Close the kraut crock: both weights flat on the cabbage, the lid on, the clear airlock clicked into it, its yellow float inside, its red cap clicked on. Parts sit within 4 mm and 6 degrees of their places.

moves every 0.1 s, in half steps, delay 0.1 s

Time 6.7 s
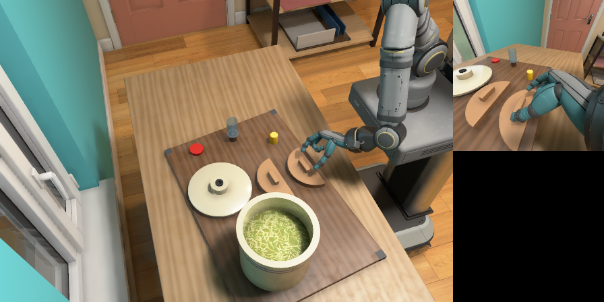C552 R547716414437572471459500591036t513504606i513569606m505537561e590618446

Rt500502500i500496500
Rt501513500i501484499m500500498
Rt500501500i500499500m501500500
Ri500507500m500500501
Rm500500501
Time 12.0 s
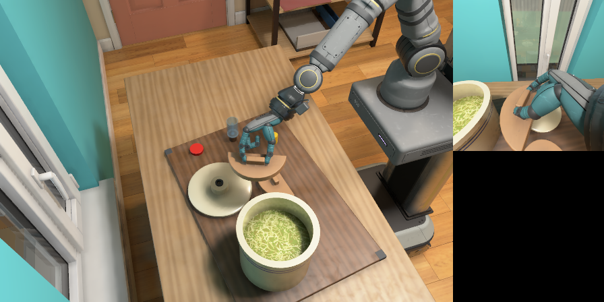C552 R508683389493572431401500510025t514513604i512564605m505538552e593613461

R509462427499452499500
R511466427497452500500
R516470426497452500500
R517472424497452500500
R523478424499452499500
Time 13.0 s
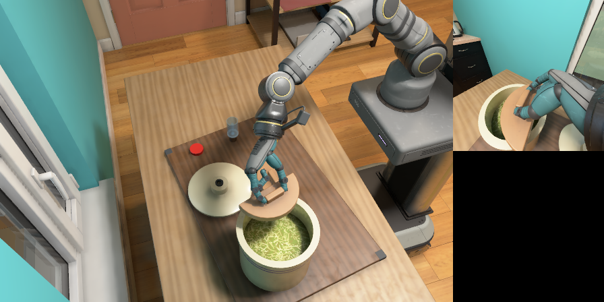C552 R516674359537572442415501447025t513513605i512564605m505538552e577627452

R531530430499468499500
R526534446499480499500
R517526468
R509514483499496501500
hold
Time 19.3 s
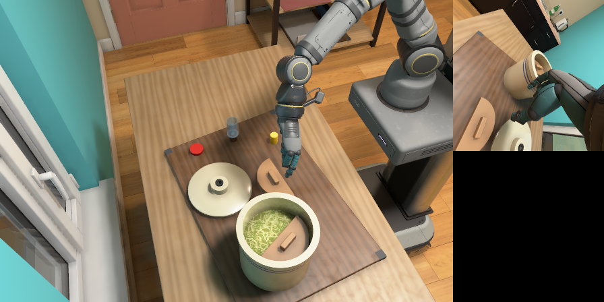C552 R527691392480598498506499400040t513503605i513575605m505537562e588616464

R501556543494470538500
R500558541493470537500
R500560538491470538500
R499562537490470536500
R496566534489470535500
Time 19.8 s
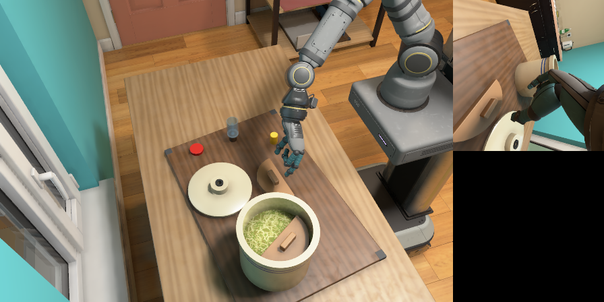C552 R526702400457589487527499404040t513503605i513575605m505537562e586618474

R495566530489474529500
R493564525491482522500
R494550517494490514500
R495532510
hold
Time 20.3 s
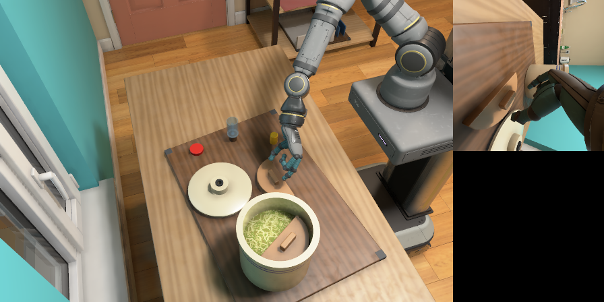C552 R525715405445579474541499409040t513503605i513575605m505537562e577631491

hold
hold
R500500500
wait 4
R499500499
hold
hold
R500500500
hold
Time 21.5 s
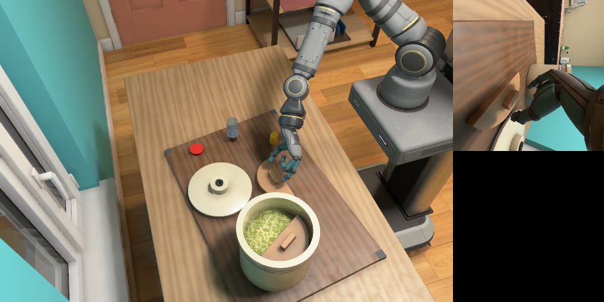C552 R524716405444579474541500409040t513503605i513575605m505537562e576633491

hold
R494520500500498500500
R490536498501498501500
R487544495
R489536497t500502500i500498500
R493522498t500508500i500492500
R496514501t500512500i500489500
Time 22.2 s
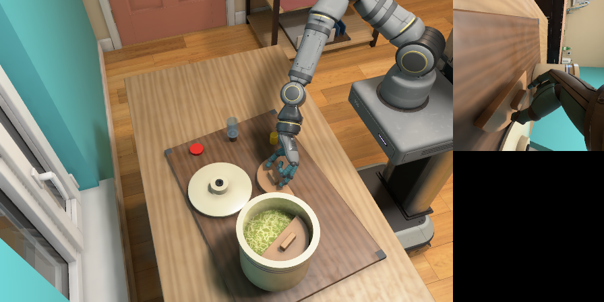C552 R523722404444579474542500409040t513503605i513575605m505537562e572637491

R497506500t500511500i500489500
Rt500509500i500489500
Rt500499500i500498500
Rt501504499i501493499m500500499
Rt501510499i502489498m500500497
Rt501513498i502487497
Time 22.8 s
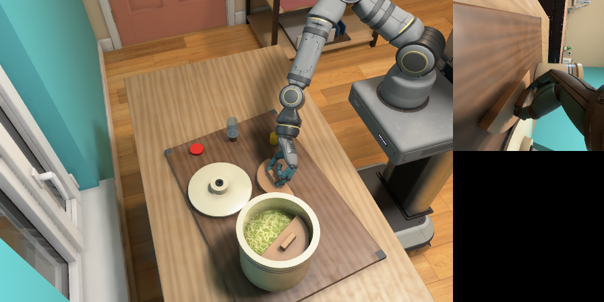C552 R522724404444579474542500409027t513512605i512565606m505537562e571639491

R500492500t500515498i501485497m500500497
R500484500m500500497
R500466500
R501452501m500500497
R501446501
R501446501
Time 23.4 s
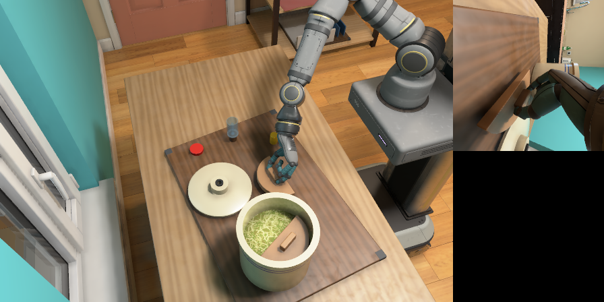C552 R522720404444579474542500409025t513513605i512564605m505537557e573636491

R500460500m500500498
R500476500
hold
Rm500501498
hold
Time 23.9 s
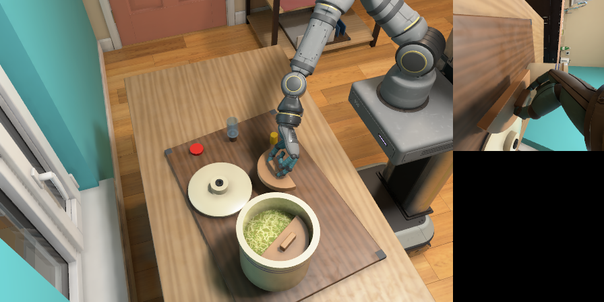C552 R522713404444579474542500409025t513513605i512564605m505537554e577631490

hold
R480486496500502500500e501490483
R458472490500508500500e498486469
R429456482500520500500e496480449
R409448475500532500500e496478433
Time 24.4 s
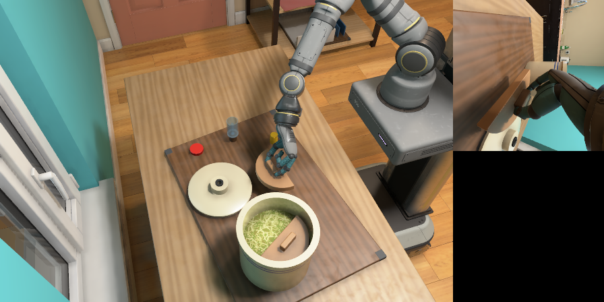C552 R521712404444579475542500409026t513513605i512564605m505538553e577630488

R397442468500542500500e499476416
R394440462500548500500
R397436456499552501500
R402432449500552503500
R415428437500552503500
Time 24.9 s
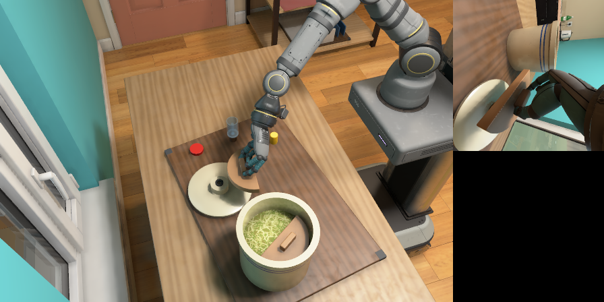C552 R500701398440580492514500401026t513513605i512564605m505538553e576626471

R431424425500552503500
R461420411500552503500
R490420401500552503500
R522426398500552503500
R547434397501552504500
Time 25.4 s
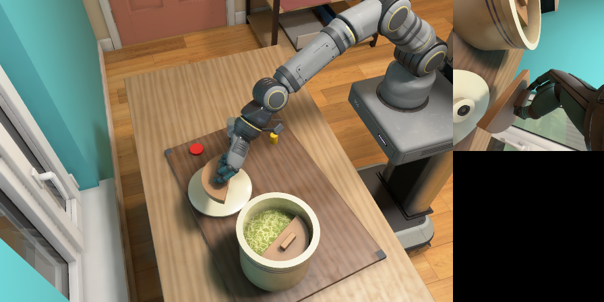C552 R487687383441580513479501402026t513513605i512564605m505538553e582626442

R568446402501552504500
R582458406501552504500
R591474413501552504500
R594490419501548504500
R585506433500536503500
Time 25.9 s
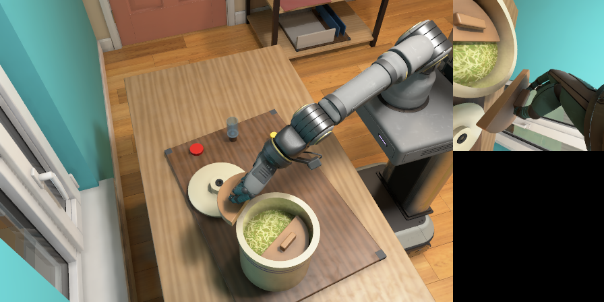C552 R500678363449579533446501416026t513513605i512564605m505538553e598634419

R567514449500522503500
R542514472
R522510488
R507504499500502500500
hold
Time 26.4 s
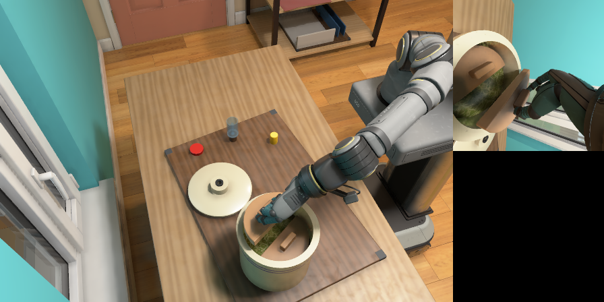C552 R513680353454579541432500426026t513513605i512564605m505538553e605641411

Rt498515497
hold
hold
hold
hold
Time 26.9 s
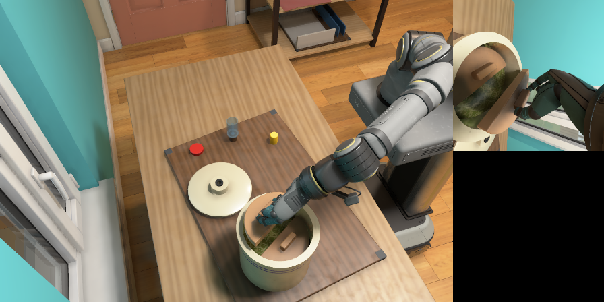C552 R513680353455579542432500427025t512513604i512564605m505538553e605641411

R500496503t500514498
hold
hold
R501508501504502504500
R501522499507502507500
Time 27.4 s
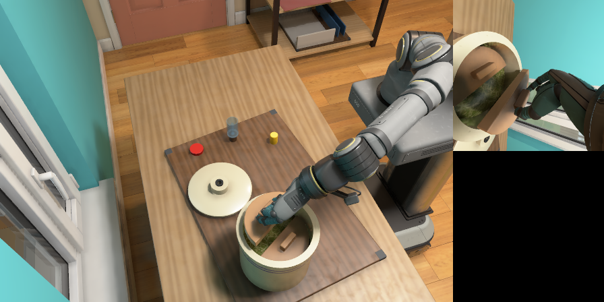C552 R513680353455579542432500427026t512513604i512564605m505538553e605641411

R501538499505502509500
R500546500
R501552501
R501552501
R500548503t501515498
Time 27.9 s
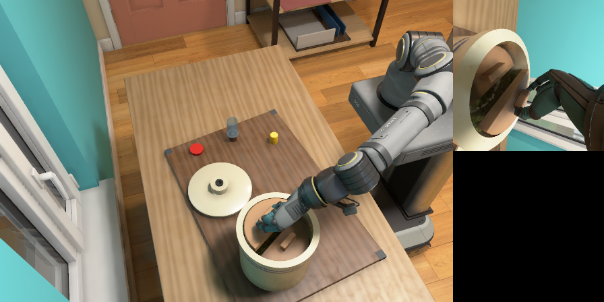C552 R513688353452576544431499427026t512513604i512564605m505538553e607644409

R500538503
R500528503
R501520501t500511498i501489498
R501512501t500504500i501496500
R501508501t500499500i500501500
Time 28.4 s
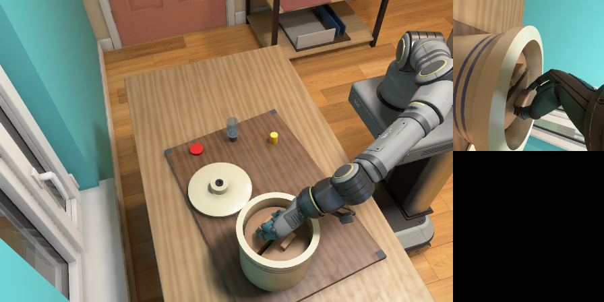C552 R513696353452576544431499427026t512513605i512564605m505538553e608647407

Rt500499500i500501500
Rt500498500i500502500
Rt500498500i500502500
R499500501t500495500i500506500m500500501
Rt500495500i500506500m500499505
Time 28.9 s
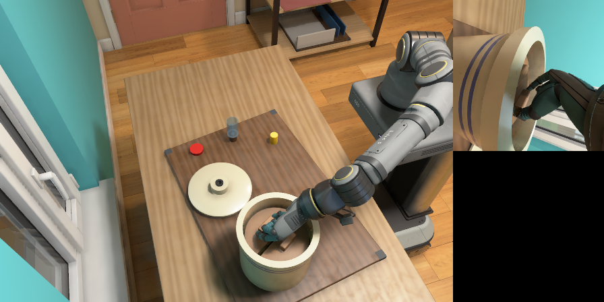C552 R514697353452576544431499427030t512510605i512567605m505538553e608648407

hold
Rm500500505
Rm500500505
R501488501t501500500
R506466497m500499503
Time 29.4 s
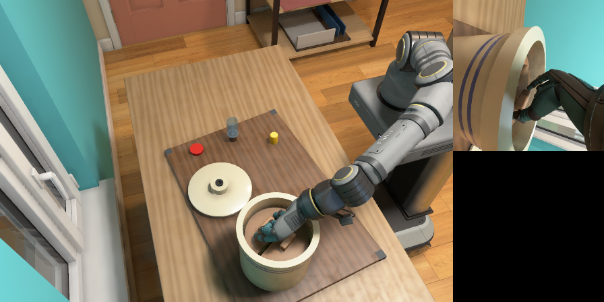C552 R513697353452576544431499427037t512505605i512573605m505537559e608648407

R506440495495502494500
R504418496488506487500m500500501
R490414507480510478500t500494500i500506500
R469426523471512472500t500493500i500507500
R452450539467512468500
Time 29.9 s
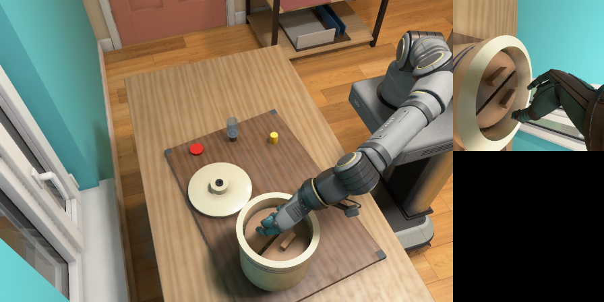C552 R514686352457580541429499429038t513505605i512574605m505537562e605643410

R440474553464512467500e440476539
R437492561464514467500
R438504565463514469500
R441512568463514469500
R442518570462514470500
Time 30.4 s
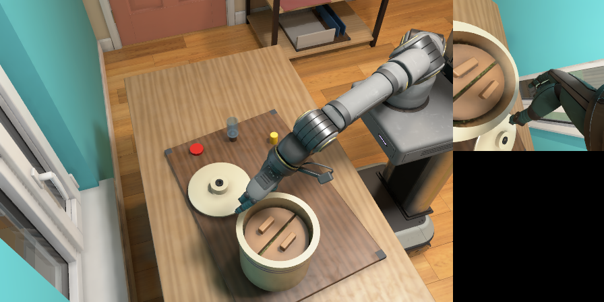C552 R504681361480595523423499436047t513498605i512579605m505537562e593638418

R445522570462514470500
R449526572460514472500
R452528572460514472500
R456530573459514473500
R457532575459514473500
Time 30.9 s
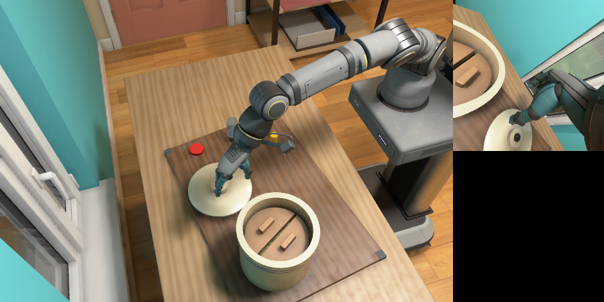C552 R494686375502600497417500444047t513498605i512579605m505537562e583635429

R460536575457514474500
R465540574458514476500
R469544572457514477500
R473550571457514477500
R478556567456514478500
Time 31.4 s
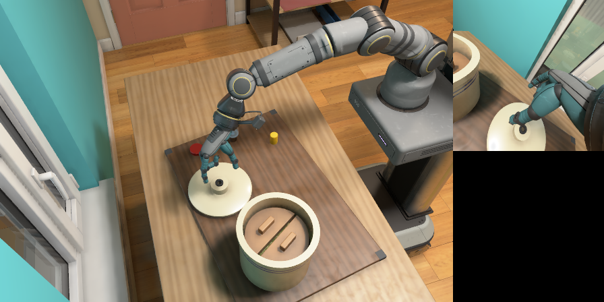C552 R487694388518593467412500453047t513498605i512579605m505537562e573636442

R481564562456514478500e463532554
R486572556457514480500e461538552
R491576546462512483500
R494574535471510489500
R499560523
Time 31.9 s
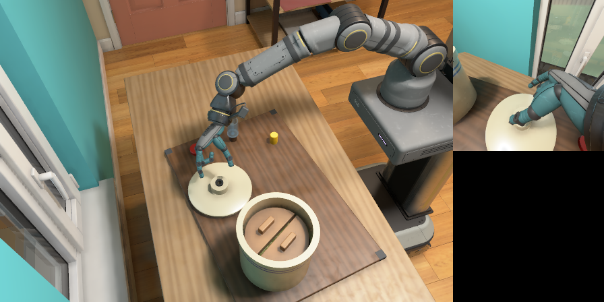C552 R484705399526577441408501461047t513498605i512579605m505537562e565642453

R500536511492504497500
R501516504
hold
hold
hold
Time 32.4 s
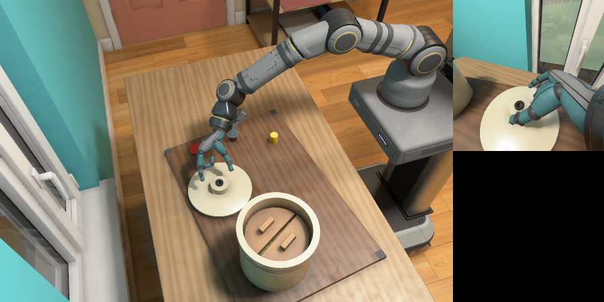C552 R483714402526569433407500464047t513498605i512579605m505537562e562647457

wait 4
R500500500
hold
hold
R503508497
R504518496
R506532492
R506538489500500503500
R505536487
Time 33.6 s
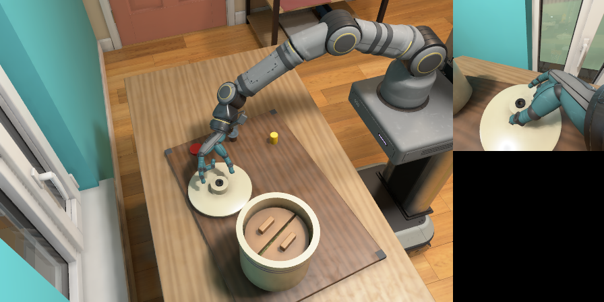C552 R484717402526569433407501464047t513498605i512579605m505537562e562648456

R505532490t500502500i500498500
R503522494500500500500t500508500i500492500
R502512496t500511500i500488500
Rt500510500i500489500
Rt500510500i500489500
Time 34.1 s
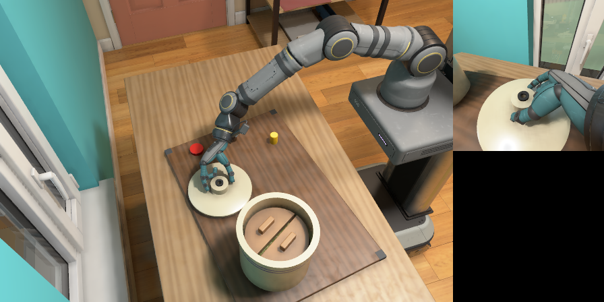C552 R484723400526570433407500464037t513505605i512572605m505537562e561651456

R500500500t500509500i500489500
Rt500497500i501499500
Rt500506499i501490498m500500499
Rt501516498i503481496m500500497
R501492501t501524496i503476494
R501482501m500500497
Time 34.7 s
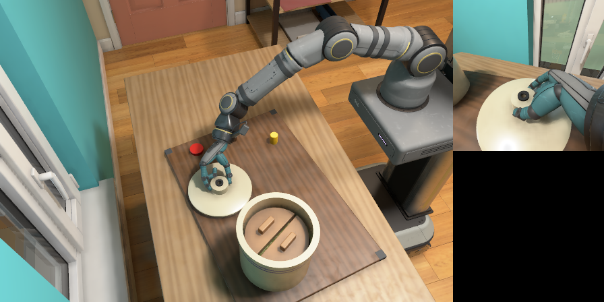C552 R484723399525570433407500464028t513511605i513565605m505537560e561651456

R501466501t501525495i503474493m500500497
R500450500t502525494
R500442500t505525495m500500497
R500440503
R500454503
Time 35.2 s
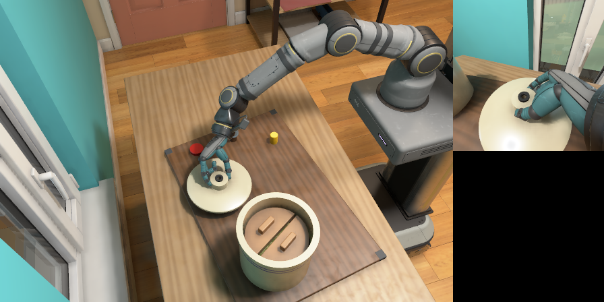C552 R484716399525570433407500464027t510511605i513565605m505537556e562647456

Rm500500498
hold
hold
Rt506525494m500501499
hold
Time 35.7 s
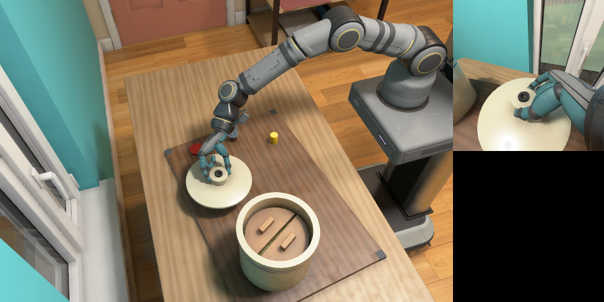C552 R484712399526570433407500464027t511511605i513564605m505537554e564644456

hold
R503472500
R504444496
R509406489500498500500
R513380482
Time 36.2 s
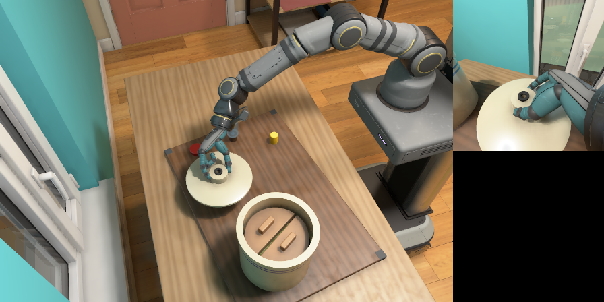C552 R485708399526570433407500464027t513511604i513565605m505538553e564643456

R522366468500496500500
R532366455499494499500
R545380434
R557398417500494500500e551454467
R569422401500492500500
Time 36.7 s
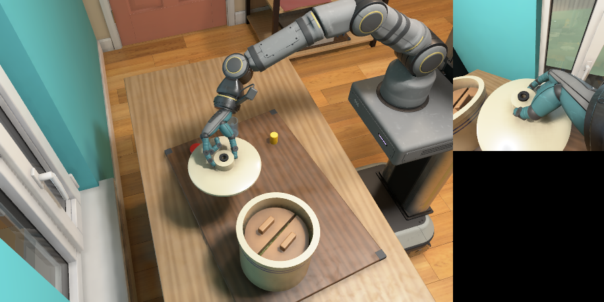C552 R490683390528569434408500461027t513511604i513565605m505538553e572631453

R576444391500492500500
R580468386499492499500
R581484384499492499500
R581502384
R578512387499494501500
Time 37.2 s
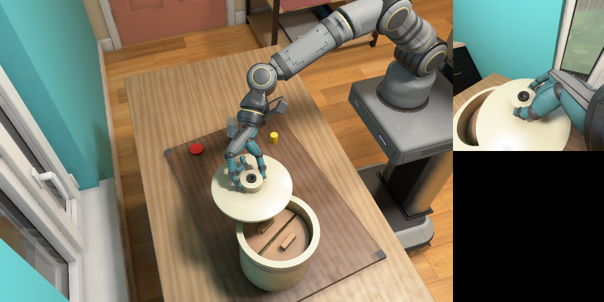C552 R506675367532569435410500456027t513511604i513565605m505538553e581625445

R566520406
R552520430
R531514460500498500500
hold
R504500496
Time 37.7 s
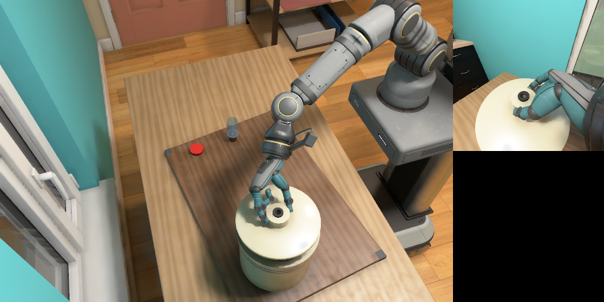C552 R518679350533569436411500454027t513511604i513565605m505538553e584626439

hold
hold
hold
hold
hold
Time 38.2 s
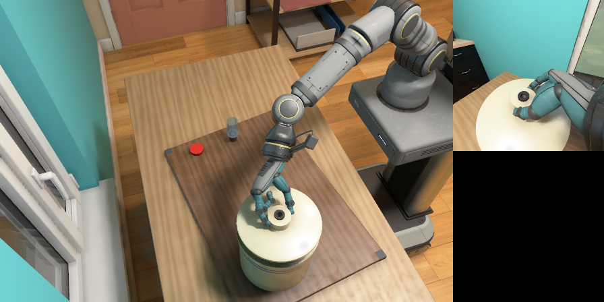C552 R518679349533569436411500454027t513511604i513565605m505538553e584626439

hold
R500494506
hold
hold
hold
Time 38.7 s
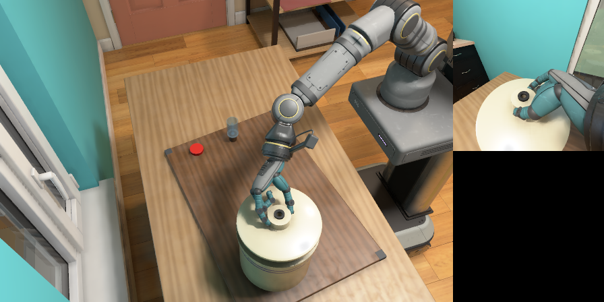C552 R518679350533569436411500454027t513511604i513565605m505538553e584626439

R500504503501500501500
R500514500504500504500
R500522500
R500522500
R500518503
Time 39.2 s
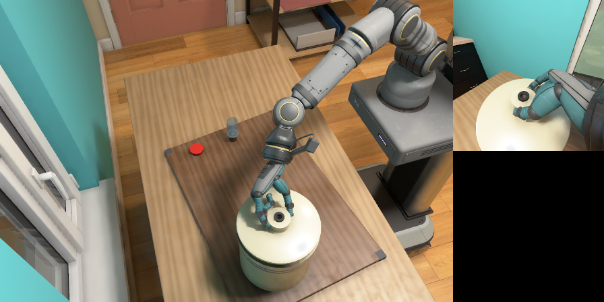C552 R518681349532571437411499454027t513511604i513565605m505538553e584626438

R500514503t503519497i502481496
R500510503t501506499i500493499
R500506503t500499500i500501500
Rt500499500i500501500
Rt500499500i500502500
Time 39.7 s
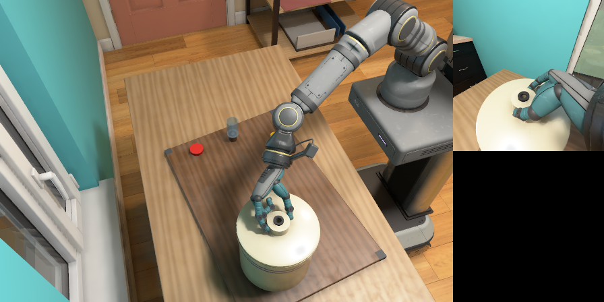C552 R518685349532571437411499454030t513509604i513566605m505538553e583627438

Rt500498500i500502500
Rt500495500i500505500m500500501
Rt500492500i500509500m500499504
Rt500494500m500498506
Rm500499506
Rm500500505
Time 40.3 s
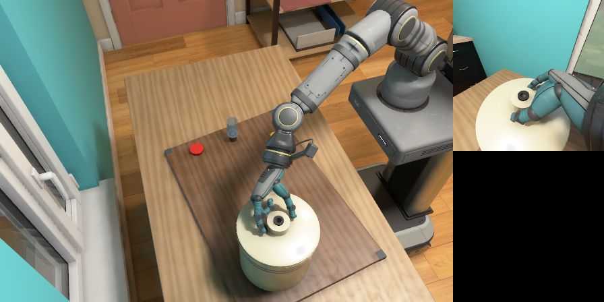C552 R518685349532571437411499454041t513502604i512576605m505536558e583628438

hold
Rm500500502
Rt500501500
Rm500500501
R500500500
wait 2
R497482506
R495468513
R489464529
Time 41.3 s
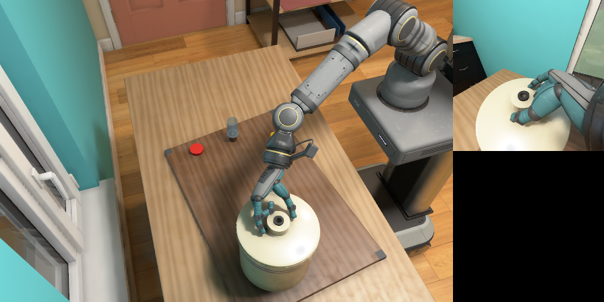C552 R518685349532571437411499454042t513502604i512576605m505536562e583628438

R483474549t500503500i500497500
R471490578t500504500i501496500
R460498605t500512500i501488500m500500498e497482541
R455506626500502500500t500502500i500498500m500500501
R454510635t500499500i500502500m500500501
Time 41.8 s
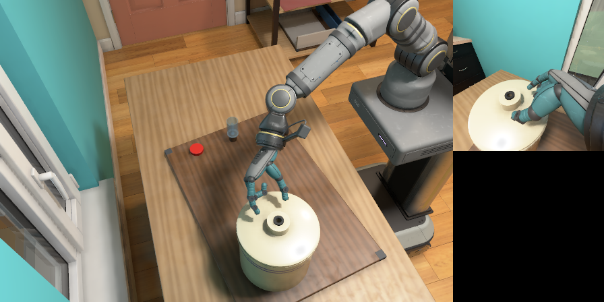C552 R514681360532571437411499454035t513506604i513572605m505537562e584624443

R456516641497508500500m500500501
R458520643497514500500
R460524643496520498500
R463528643497522497500
R465532642497524497500
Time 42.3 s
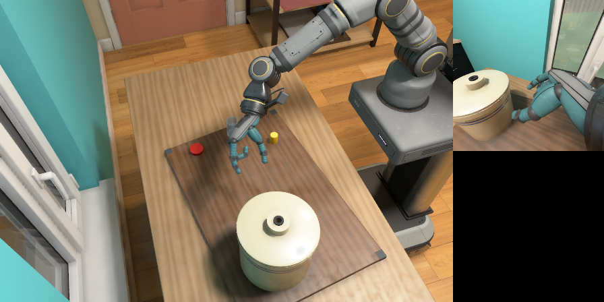C552 R505684388527570434408498460037t513506604i513573605m505537563e583621454

R469536640497524497500
R472538640496524498500
R472540640496524498500
R476546639496524498500e485510533
R478550638496524498500
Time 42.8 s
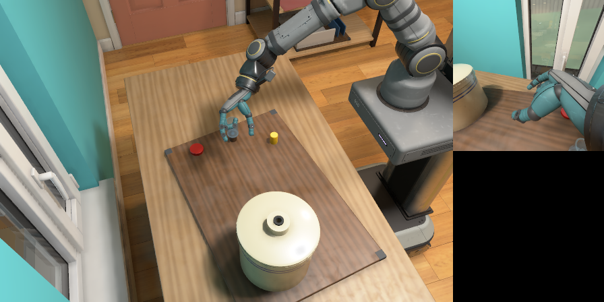C552 R498691417516568428403499477037t513506604i513573605m505537563e581620463

R483554635496524498500
R486556630496524498500
R491552609499518499500
R495544583499512499500
R498528551
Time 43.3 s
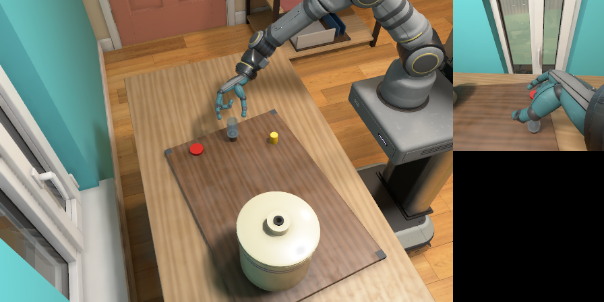C552 R494702444505566425400500493037t513506604i513573605m505537563e577624471

R499516525
hold
hold
R499498501
hold
hold
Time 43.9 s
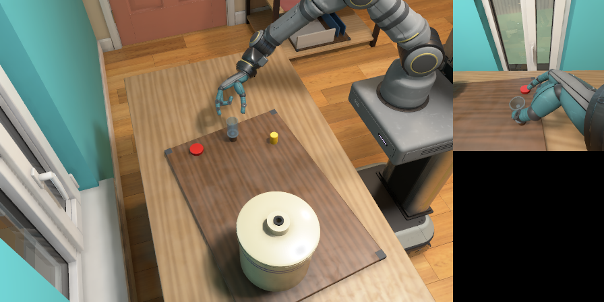C552 R494706451503565424400500495037t513506604i513573605m505537563e575626473

hold
R500512494
R500526489500498500500
R501544483
R501552480
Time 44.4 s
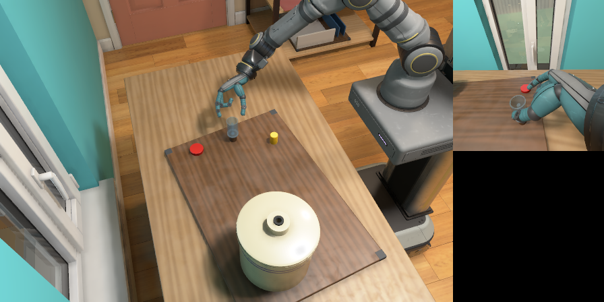C552 R494708450504565424400500495037t513506604i513573605m505537563e575627473

R501548480
R501538486t500503500i500497500
R499524490t500509500i500492500
R500514494t500512500i500488500
R500506497t500511500i500488500
